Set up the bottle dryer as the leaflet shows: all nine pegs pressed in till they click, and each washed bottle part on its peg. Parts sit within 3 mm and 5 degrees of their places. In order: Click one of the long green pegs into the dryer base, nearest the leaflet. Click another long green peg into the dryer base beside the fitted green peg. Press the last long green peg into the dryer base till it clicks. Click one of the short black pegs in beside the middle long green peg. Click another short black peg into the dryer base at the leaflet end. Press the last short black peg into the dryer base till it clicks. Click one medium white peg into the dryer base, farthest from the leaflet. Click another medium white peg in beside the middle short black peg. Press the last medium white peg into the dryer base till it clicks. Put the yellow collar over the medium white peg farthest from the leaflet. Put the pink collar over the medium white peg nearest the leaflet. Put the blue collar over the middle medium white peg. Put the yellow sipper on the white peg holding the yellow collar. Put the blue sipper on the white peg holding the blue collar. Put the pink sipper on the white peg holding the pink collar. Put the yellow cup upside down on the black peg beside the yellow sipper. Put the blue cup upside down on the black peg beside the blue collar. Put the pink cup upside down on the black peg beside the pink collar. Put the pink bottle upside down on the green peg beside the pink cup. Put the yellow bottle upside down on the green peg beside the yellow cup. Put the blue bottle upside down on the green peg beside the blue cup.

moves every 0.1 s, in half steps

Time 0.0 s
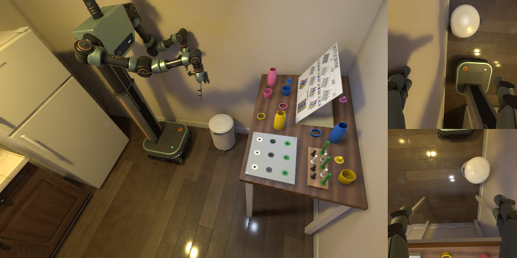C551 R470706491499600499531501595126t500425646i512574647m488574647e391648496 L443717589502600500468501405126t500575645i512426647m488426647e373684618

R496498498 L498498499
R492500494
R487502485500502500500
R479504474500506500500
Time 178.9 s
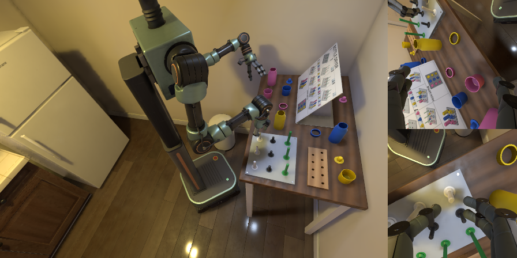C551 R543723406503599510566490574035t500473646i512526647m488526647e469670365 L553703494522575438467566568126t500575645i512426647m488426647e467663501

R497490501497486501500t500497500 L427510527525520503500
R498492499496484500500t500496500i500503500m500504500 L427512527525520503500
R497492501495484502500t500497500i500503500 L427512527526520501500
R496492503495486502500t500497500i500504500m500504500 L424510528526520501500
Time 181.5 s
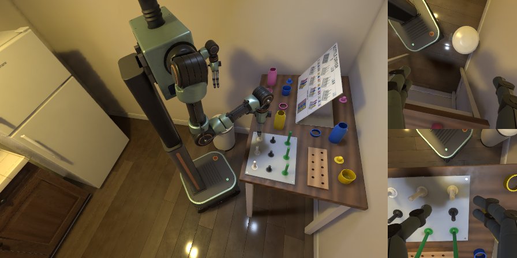C551 R543718407498600499531501595066t500458646i512541647m488541647e471671376 L493714520498600499514502599126t500575645i512426647m488426647e421671493

hold
hold
B499499504
B495495516
B489489533
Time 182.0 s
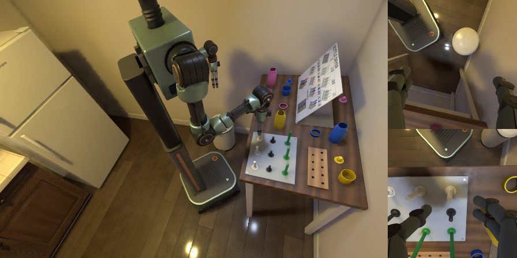C551 R543718409498600499528502596066t500458646i512541647m488541647e472671376 L490714520498600498510502599126t500575645i512426647m488426647e419671492

B484484549
B481480559
B480478565
B480478566
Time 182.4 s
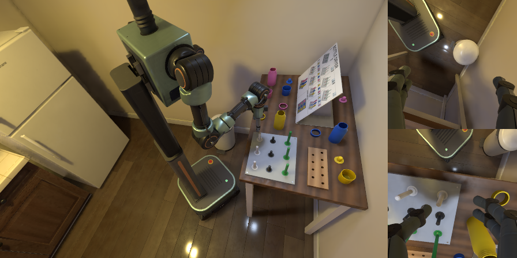C551 R540718416499600499511501599066t500458646i512541647m488541647e476671371 L468713516499600498492501600126t500575645i512426647m488426647e404670477

B481480562
B484483552
B489488536
B495494519
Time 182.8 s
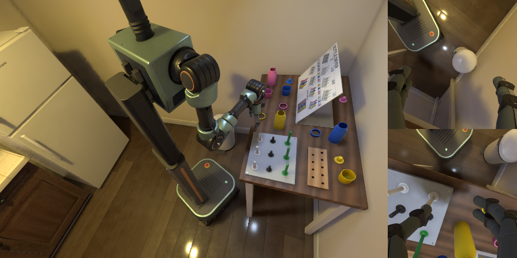C551 R538718421499600499498501600066t500458646i512541647m488541647e481671368 L453713511499600498479501598126t500575645i512426647m488426647e394671462

hold
hold
hold
hold
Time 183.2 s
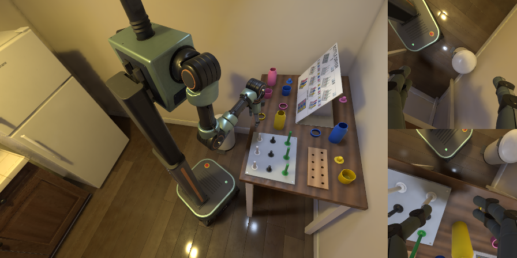C551 R538718423499600498497501600066t500458646i512541647m488541647e481671369 L453714511499600498478502598126t500575645i512426647m488426647e394671461

hold
R499498497
R504500506
R510502516502500501500
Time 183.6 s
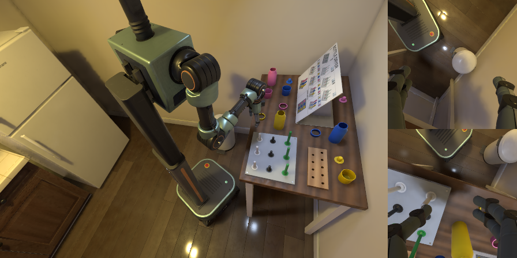C551 R538718423499600499497501600066t500458646i512541647m488541647e482671369 L453714511499600498478501598126t500575645i512426647m488426647e393671461

R517504528
R523506535502500501500
R528508543503500504500
R535512548505500504500
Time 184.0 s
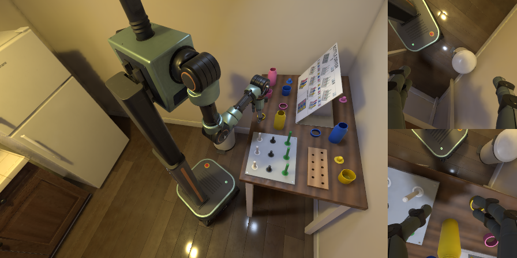C551 R544720432497600500497499600066t500458646i512541647m488541647e487671376 L453714511499600498478502598126t500575645i512426647m488426647e394671461

R536516551
R532522549504500502500
R525534545
R522542542
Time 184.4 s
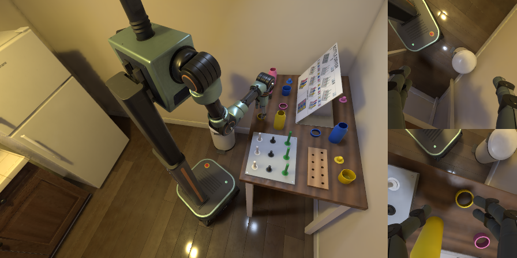C551 R551727443495600502497498600066t500458646i512541647m488541647e496670385 L453714511499600498478501598126t500575645i512426647m488426647e393671461

R517540535
R513534528
R510526520
R506516512
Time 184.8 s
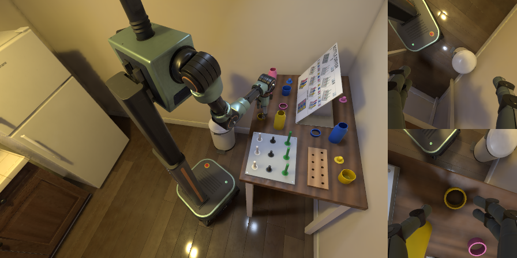C551 R554734449495600502497498600066t500458646i512541647m488541647e500668391 L453714511499600498478502598126t500575645i512426647m488426647e393671461

R503506504
R500502500
hold
hold
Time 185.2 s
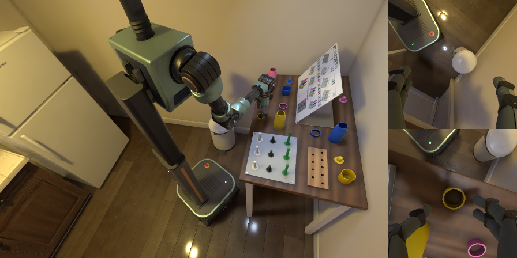C551 R554735449495600502497498600066t500458646i512541647m488541647e500668392 L453714511499600498478502598126t500575645i512426647m488426647e393671461

R498502499
R497508501
R497514501
R497520501501502498500t500501500i500499500m500499500
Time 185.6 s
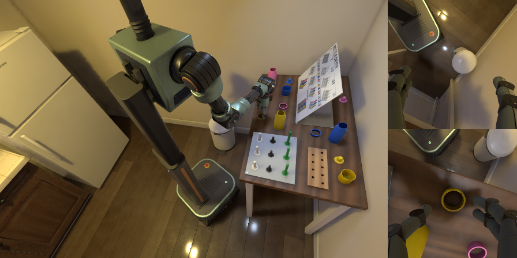C551 R554737450495600502497498600066t500458646i512541647m488541647e501668392 L453714511499600498478502598126t500575645i512426647m488426647e393671461

R497528501
R498532499
R498530499t500504500i500497500m500497500
R499524497t500501500i500500499m500499500
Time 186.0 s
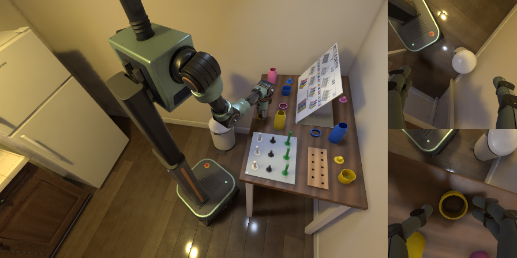C551 R554744450496600503498497600062t500460646i512539647m488539647e501668393 L453714511499600498478502598126t500575645i512426647m488426647e393671461

R498518499t500504500i500497500m500497500
R498512499t500499500i500500499m500501500
R498506499i500500501m500501500
Ri500501500m500501500
hold
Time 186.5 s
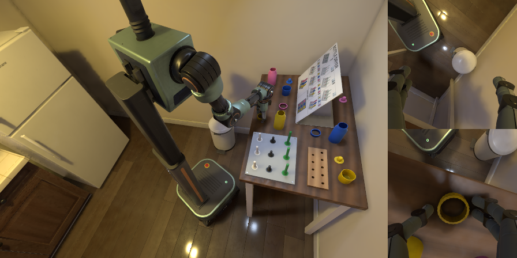C551 R554747450496600502497497600061t500461645i512539647m488539647e502667394 L453714511499600498478502598126t500575645i512426647m488426647e393670461

hold
Rt500505500i500495500m500495500
hold
Ri500495500m500495500
Rt500505500i500495500m500495500
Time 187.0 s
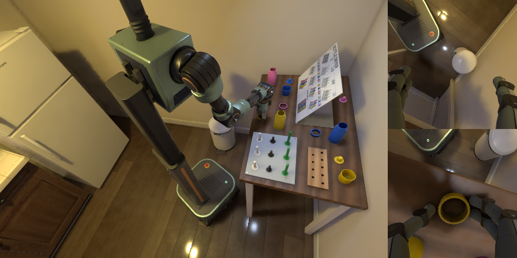C551 R554747450496600502498498600053t500464645i512534647m488534647e502667394 L453714511499600498478501598126t500575645i512426647m488426647e393671461

Rt500505500i500495500m500495500
Rt500505500i500495500m500495500
Rt500505500i500495500m500495500
Rt500505500i500495500m500495500
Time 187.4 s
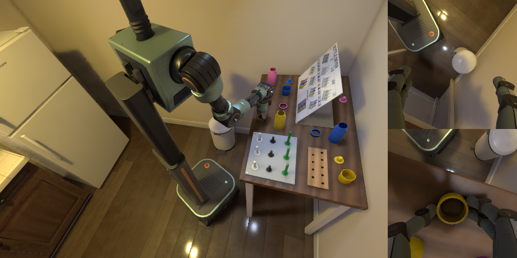C551 R554747450496600502498498600044t500467646i512529647m488529647e502667394 L453714511499600498478502598126t500575645i512426647m488426647e393671461

Rt500501500i500495500m500495500
Rt500504499i500498499m500498499
Rt500508498i500495499m500496499
Rt500513497i500493498m500493498
hold
Ri500491498m500492498
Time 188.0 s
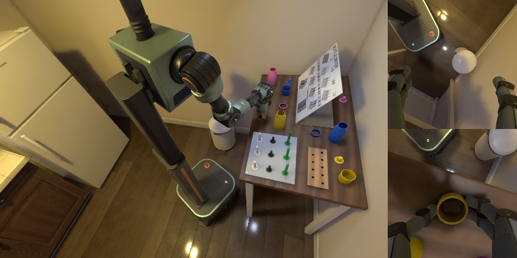C551 R554747450496600502498498600042t500469645i512528647m488528646e502667394 L453714511499600498478502598126t500575645i512426647m488426647e393671461

hold
hold
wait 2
R498488499
R498476499
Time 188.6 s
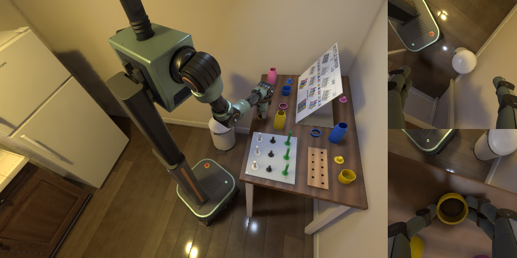C551 R554745450496600502498497600042t500469645i512528647m488528646e501667393 L453714511499600498478502598126t500575645i512426647m488426647e393671461

R499464497
R500454496
R495446482
R491442464
